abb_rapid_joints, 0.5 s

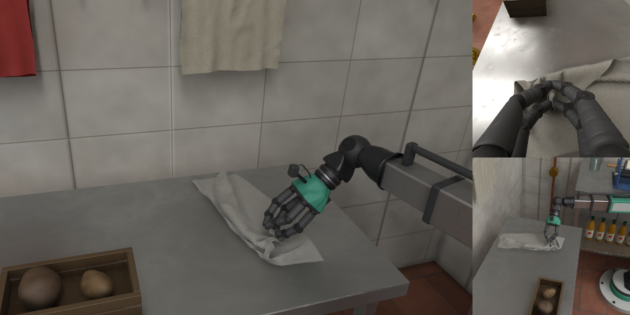R joints -14 91 91 43 -79 12, 699 331 763, 3 70 -72, 100 -4 0, 0, tips 18 -3 148, 18 6 149, -18 10 147, -18 -5 147. Torso joints 609. Camera -31 702 1350, 84 -31 -46, -32 -95 5
MoveAbsJ [-13.9,91.2,91.2,43.2,-78.8,11.8], vmax, fine, tool0;
g_MoveTo 0.0;
Set_thumb [18.4,-2.5,147.5];
Set_index [18.4,6.5,148.6];
Set_middle [-18.4,9.6,146.7];
Set_ring [-18.4,-5.1,146.8];
Set_torso [608.7];

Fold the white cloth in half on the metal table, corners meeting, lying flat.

MoveAbsJ [-12.5,75.8,75.9,41.6,-75.0,16.7], vmax, fine, tool0;
Set_thumb [18.4,27.3,127.3];
Set_index [18.4,-35.5,116.9];
Set_middle [-18.4,-30.0,119.8];
Set_ring [-18.4,33.6,118.2];
Set_torso [610.7];
